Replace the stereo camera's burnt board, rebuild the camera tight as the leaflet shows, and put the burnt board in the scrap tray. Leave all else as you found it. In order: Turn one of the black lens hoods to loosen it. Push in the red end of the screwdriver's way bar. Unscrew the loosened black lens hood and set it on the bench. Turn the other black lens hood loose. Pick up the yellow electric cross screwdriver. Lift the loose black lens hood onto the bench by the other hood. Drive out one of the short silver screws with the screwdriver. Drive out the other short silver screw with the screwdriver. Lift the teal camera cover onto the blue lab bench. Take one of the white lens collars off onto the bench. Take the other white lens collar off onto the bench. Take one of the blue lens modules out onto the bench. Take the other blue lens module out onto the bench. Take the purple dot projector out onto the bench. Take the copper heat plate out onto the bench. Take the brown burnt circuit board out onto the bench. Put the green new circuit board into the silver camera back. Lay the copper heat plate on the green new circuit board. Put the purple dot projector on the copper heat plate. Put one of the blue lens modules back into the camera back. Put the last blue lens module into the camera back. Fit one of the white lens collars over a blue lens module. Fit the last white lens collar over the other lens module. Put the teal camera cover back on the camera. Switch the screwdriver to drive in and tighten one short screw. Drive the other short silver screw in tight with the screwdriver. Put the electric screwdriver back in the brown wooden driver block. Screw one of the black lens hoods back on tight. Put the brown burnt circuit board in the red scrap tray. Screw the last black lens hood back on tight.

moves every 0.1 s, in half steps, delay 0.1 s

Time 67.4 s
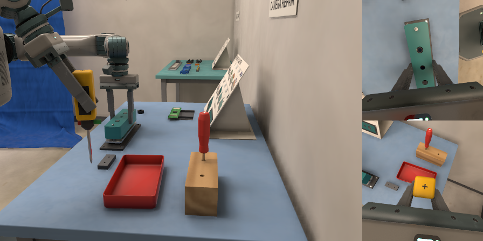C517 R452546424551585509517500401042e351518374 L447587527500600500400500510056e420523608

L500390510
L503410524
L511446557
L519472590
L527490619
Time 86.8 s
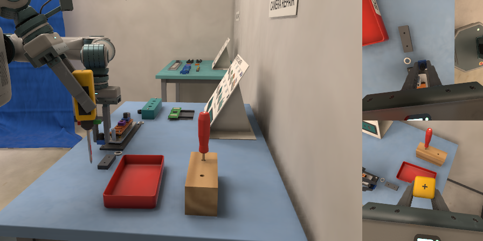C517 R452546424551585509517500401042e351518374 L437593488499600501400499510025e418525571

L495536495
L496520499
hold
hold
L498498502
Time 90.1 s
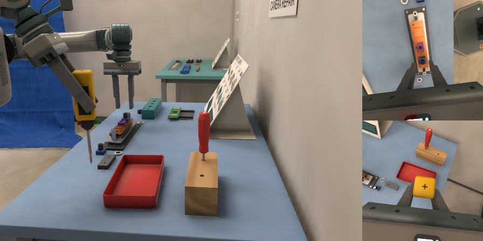C517 R452546424551585509517500401042e351518374 L448577539500600500400500510040e418518618

L498500500
L498514502
L498530502
L498548502
L498556502
L496550503
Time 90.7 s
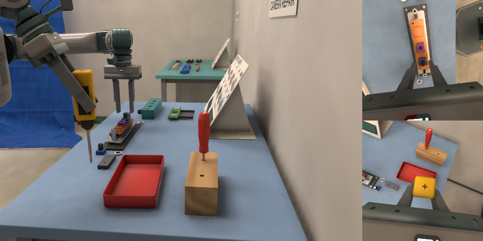C517 R452546424551585509517500401042e351518374 L448582539500600500400500510040e418520618

L496536503
L496520503
hold
hold
hold
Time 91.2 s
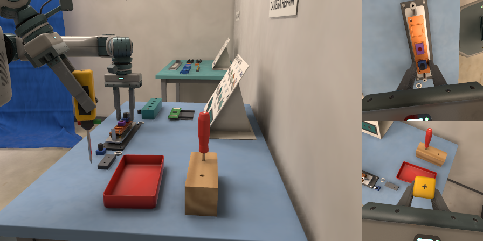C517 R452546424551585509517500401042e351518374 L448589539500600500400500510040e418525619

L498498500500500500460
hold
hold
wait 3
L498482502
L499466504
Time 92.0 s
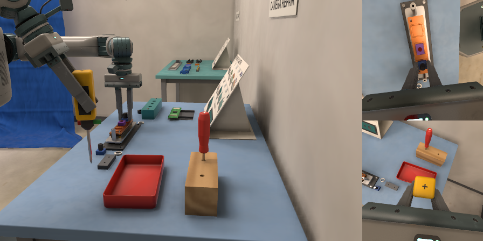C517 R452546424551585509517500401042e351518374 L448589539500600500400500510025e419525619

L496446513e498468509
L495440527e494462522
L490452557
L488476586
L486508607
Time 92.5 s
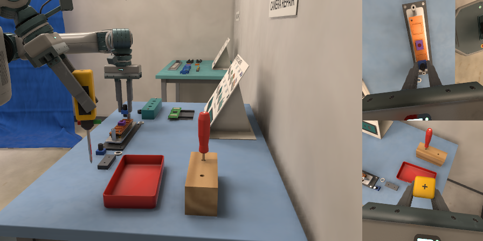C517 R452546424551585509517500401042e351518374 L448580542500600500400500510025e418519622

L485536615
L486564607
L487582590
L490584563e476544553
L493574538e485538529
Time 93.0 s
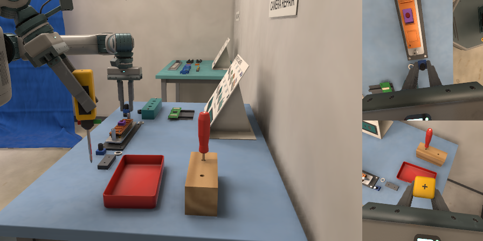C517 R452546424551585509517500401042e351518374 L446588563500600500400500510025e411525641

L495556519
L497536507
L499520504
L498508502
hold
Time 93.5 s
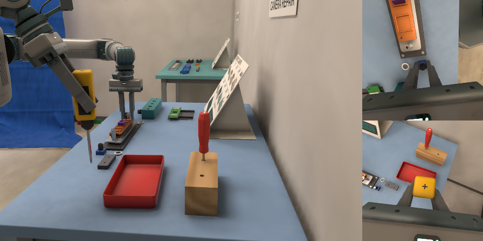C517 R452546424551585509517500401042e351518374 L445599568500600500400500510025e409531645

hold
hold
L498498500500500498515
hold
hold
hold
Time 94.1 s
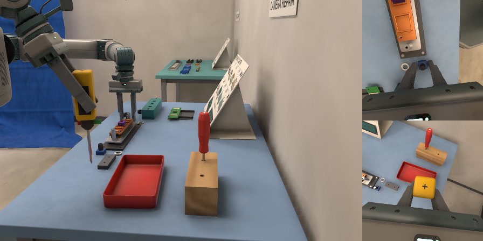C517 R452546424551585509517500401042e351518374 L445600568500600500400500510040e409531645

L498488502
L498474502
L498446500
L496416501
L498402488
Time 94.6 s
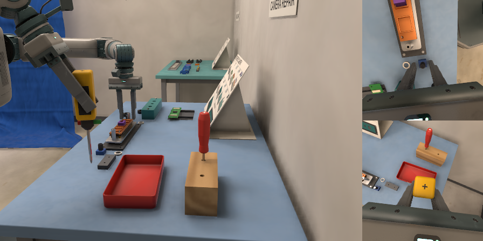C517 R452546424551585509517500401042e351518374 L445595567500600500400500510040e409529645

L498410468
L500436437
L502466404
L504484381e540484391
L504494369
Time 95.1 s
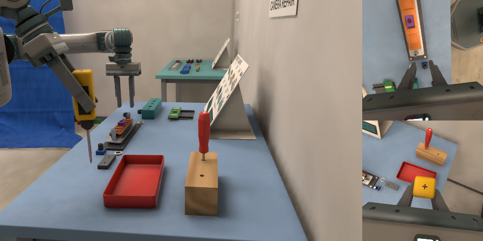C517 R452546424551585509517500401042e351518374 L445581557500600500400500510040e413521638

L503496367
L504498371
L503498389
L502498416
L500498447
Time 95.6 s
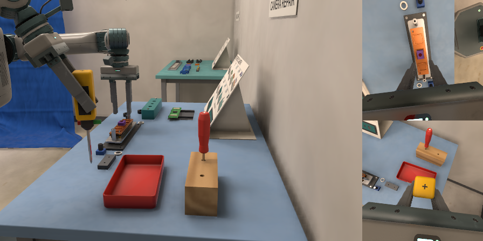C517 R452546424551585509517500401042e351519374 L447581531500600501400500510040e419520613

hold
hold
L498498498498500500500
hold
hold
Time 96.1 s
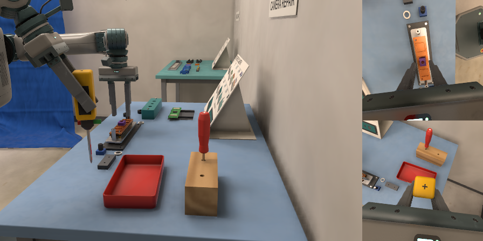C517 R452546424551585509517500401042e351519374 L447581526500600500400500510040e420520607

L498518502
L496536503
L497546505
L498540502e502522498
L498526502e500508498
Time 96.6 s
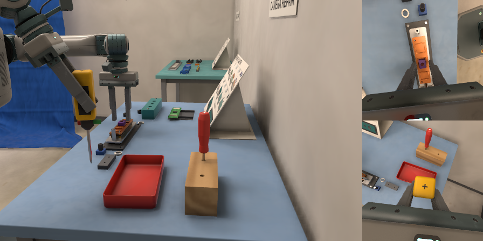C517 R452546424551585509517500401042e351519374 L447586526500600500400500510040e420523607

Le501506496
hold
hold
hold
L498496502500502500460
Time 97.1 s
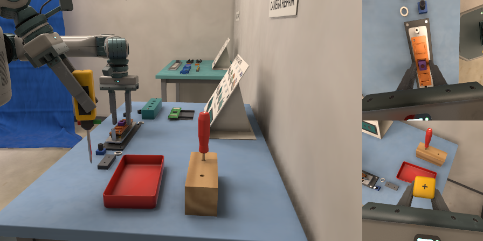C517 R452546424551585509517500401042e351518374 L447589526500600500400500510040e420524608

hold
hold
hold
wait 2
L498480500
L494466501
